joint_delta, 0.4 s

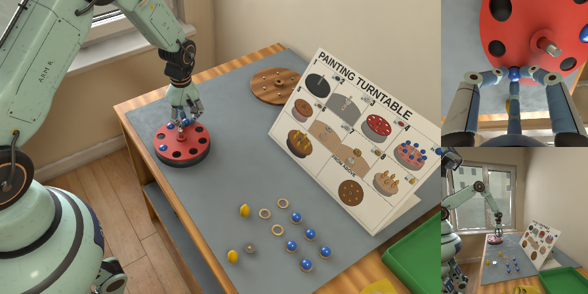R joints -24 45 102 -3 30 -118, 459 211 57, 0 0 -100, -82 58 0, 21, tips 0 -19 146, 16 9 147, -16 9 147. Torso joints 321. Base. Camera 152 -520 844, 33 56 -76, 86 -52 -1

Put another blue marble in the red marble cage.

R531459495508545466513t500494500i505503500m494503500 B500500500
